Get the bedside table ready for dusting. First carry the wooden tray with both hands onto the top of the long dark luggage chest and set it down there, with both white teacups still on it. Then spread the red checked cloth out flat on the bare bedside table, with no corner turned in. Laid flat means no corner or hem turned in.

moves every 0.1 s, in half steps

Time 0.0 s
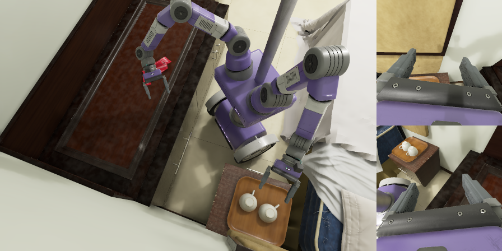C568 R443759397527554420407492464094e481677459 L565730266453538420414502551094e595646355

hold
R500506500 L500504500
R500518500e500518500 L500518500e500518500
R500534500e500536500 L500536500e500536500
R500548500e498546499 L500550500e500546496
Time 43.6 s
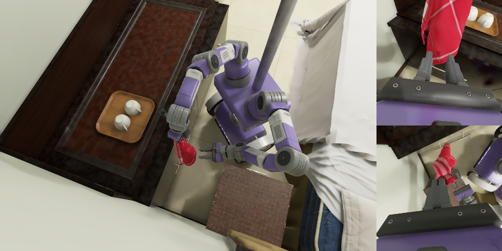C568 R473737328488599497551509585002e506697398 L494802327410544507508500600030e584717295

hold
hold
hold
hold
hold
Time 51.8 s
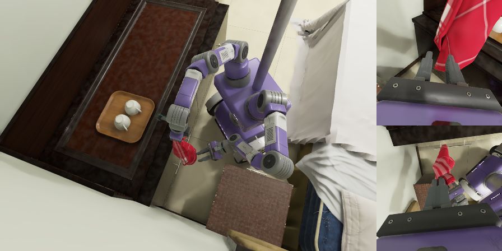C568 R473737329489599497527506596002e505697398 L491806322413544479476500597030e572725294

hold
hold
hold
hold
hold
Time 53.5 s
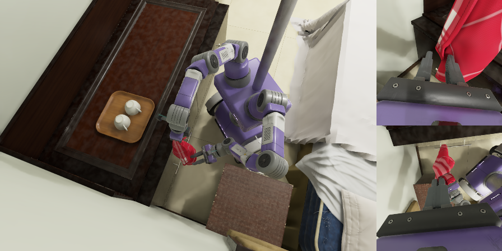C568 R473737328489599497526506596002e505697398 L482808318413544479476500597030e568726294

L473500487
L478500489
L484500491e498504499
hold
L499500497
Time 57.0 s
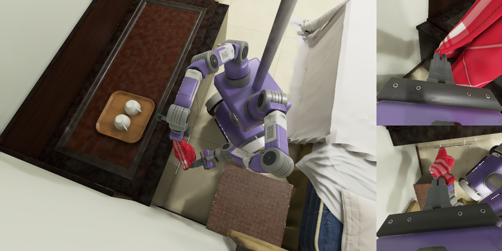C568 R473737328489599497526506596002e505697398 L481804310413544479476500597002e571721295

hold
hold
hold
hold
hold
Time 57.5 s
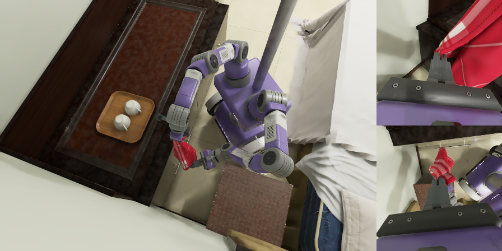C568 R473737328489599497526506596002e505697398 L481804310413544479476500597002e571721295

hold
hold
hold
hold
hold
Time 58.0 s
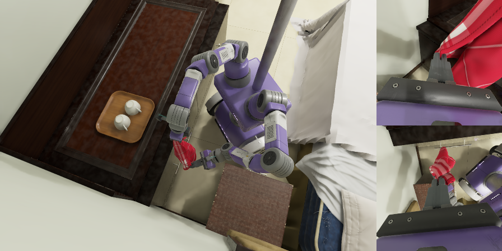C568 R473737328489599497526506596002e505697398 L481804310413544479476500597002e571721295

hold
hold
hold
hold
hold
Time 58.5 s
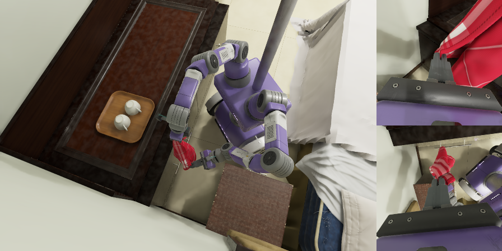C568 R473737328489599497526506596002e505697398 L481804310413544479476500597002e571721295

hold
hold
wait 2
R500500500501500503500 L505496498497500501500
R503500499500498504500 L513490494496502500500
R505500498500494506500 L521486491492504499500
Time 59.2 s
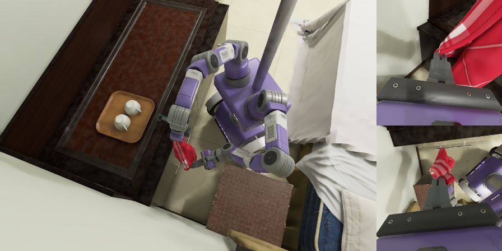C568 R473737328487599498526506596002e506697398 L482803310413543478477502597002e572719295

R505500498499490508500 L527482487489504500500
R506500496498488510500 L535476484485506500500
R509500495498486510500 L545470479480506501500
R510500496499484513500 L552466478477508499500e551462514
R513500494498482516500 L558462474474510500500e556456520
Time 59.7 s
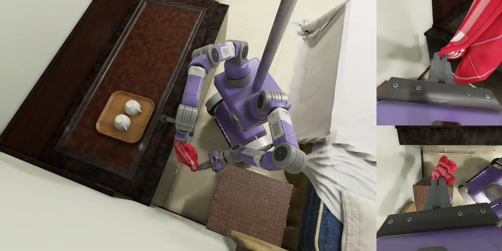C568 R475737327478597495513508599002e507692402 L493796305412540476482517597002e582710298

R516498491497478518500 L568454469471512502500e559446530
R516498491498476521500 L576448466468512500500e562440540
R516500491498474521500 L579446463465512501500
R517500490498472521500 L579446463465512501500
R520500488496472520500 L581446464466512499500
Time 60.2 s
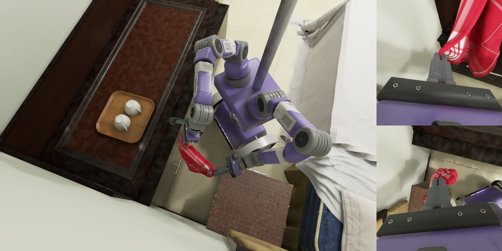C568 R479737325462592486489511599002e510685408 L513782295409533475492546589002e597694309

R523504490496472520500 L584450467467512497500
R529508488496472520500 L586456468467510496500
R536512486497470518500 L587462470471506493500
R545518484499470514500 L592470474475502488500
R550524483499468513500 L595476478478498485500
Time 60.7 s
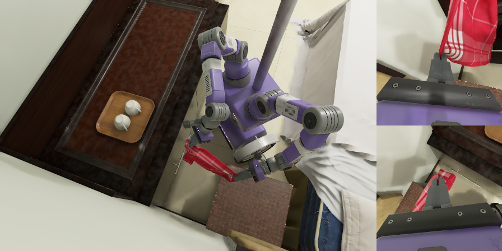C568 R488740321453584471461509591002e513680412 L538771287409532473503569572002e602681324

R557530482500468511500 L596482480481496484500
R566534481498466510500 L597488483482492480500
R573538480499464508500 L602496487485488477500
R577544479500464506500 L606502488489484474500
R584550478501464503500 L609508492490482472500
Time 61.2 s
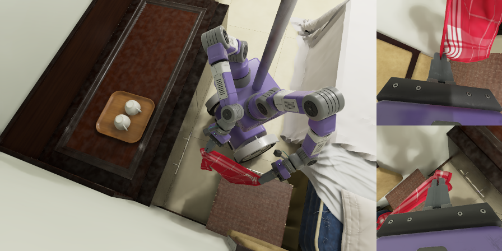C568 R507750316458579456433505574002e517679411 L566768283420544459511577562002e601673335

R589552477501462503500 L610510494490480470500
R589550477501462503500 L608510494492478471500
R586550478501464503500 L605510495494480472500
R578546482501466503500 L597510495494482472500
R571540485501470503500 L588508496494484476500
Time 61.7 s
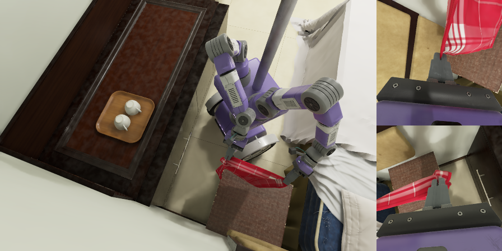C568 R530763310472579445412502547002e521682404 L594771282443559443521578560002e600671340

R559534487500474500500 L576506498496484479500
R553530487500478500500 L565506498497486481500
R542526491501482503500 L553504497495490485500
R533518492501486503500 L544504498496492488500
R524514494500490500500 L531502497497494492500
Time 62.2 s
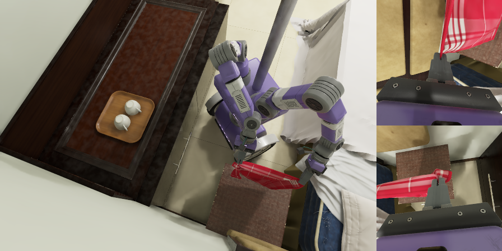C568 R544771307482579442404500530002e524686398 L611772282460565435526576559002e601671341

R515510495500492500500 L520500499498496495500
R509506499500496500500 L511500500
L503500499501500498500
hold
hold
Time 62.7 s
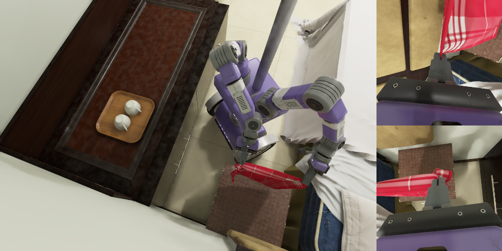C568 R546772307484579441404500526002e524687397 L614772281463565434527576559002e601671341

R498500499
hold
hold
hold
hold
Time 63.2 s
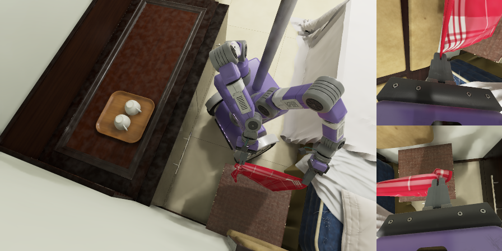C568 R546772307484579441404500526002e524687397 L614772281463565434527576559002e601671341

hold
hold
hold
hold
hold
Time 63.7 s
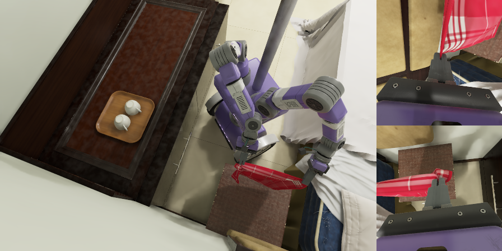C568 R546772307484579441404500526002e524687397 L614772281463565434527576559002e601671341

hold
hold
hold
hold
hold
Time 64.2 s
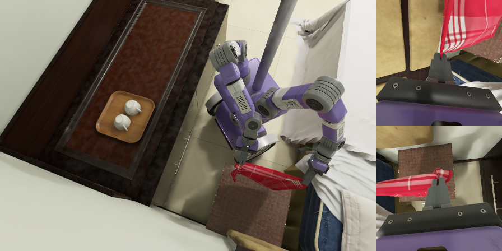C568 R546772307484579441404500526002e524687397 L614772281463565434527576559002e601671341

hold
hold
hold
R492506482483498504500 L494508483495500502500
R484514459467494508500 L486514460489500506500
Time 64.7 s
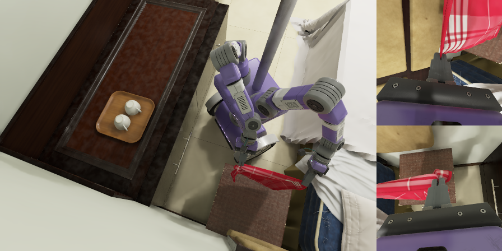C568 R544773304483573434403500526002e525687397 L613773279462563432526578557002e602671340

R468520403462492509500 L466518402486498507500
R444520342465494507500 L444514344487498506500
R436520330469496507500 L436514330490500504500
R448512365474496507500 L447508363491498505500
R458506395476496506500 L461502394492498503500
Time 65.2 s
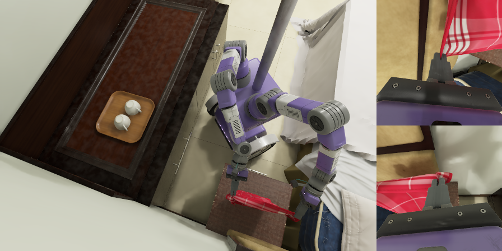C568 R532778268482551416402500521002e524708381 L600777243459554426521584550002e607682325

R461506403479496504500 L465500404493498501500e509536461
R465510411483496504500 L468506412495500502500
R493520480497494501500 L495516481500498500500
R524534559513490499500 L523526561505496498500
R530574587525490497500 L535568589509494495500
